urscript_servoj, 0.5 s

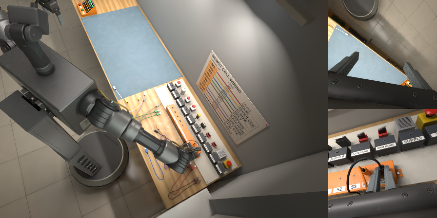R joints 31 71 -106 76 26 -25 -68, 392 -682 69, 64 -32 -69, -45 -89 0, 11. L joints -15 128 20 128 -67 29 146, 368 435 512, 0 0 -100, 0 100 0, 110. Torso joints 923. Base. Camera -103 -584 1360, 42 18 -89, 59 -80 11
servoj([0.5424, 1.2432, -1.8431, 1.3277, 0.4473, -0.4330, -1.1836]) # right
rq_move(230) # right
servoj([-0.2564, 2.2288, 0.3570, 2.2421, -1.1666, 0.5024, 2.5540]) # left
rq_move(0) # left
set_torso([0.923])
set_base([0.000, 0.000, 0.0000])

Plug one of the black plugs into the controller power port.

servoj([0.5439, 1.2486, -1.8429, 1.3355, 0.4451, -0.4364, -1.1867]) # right
rq_move(200) # right
servoj([-0.2555, 2.2267, 0.3554, 2.2424, -1.1672, 0.5011, 2.5525]) # left
set_base([0.000, 0.000, -0.0003])
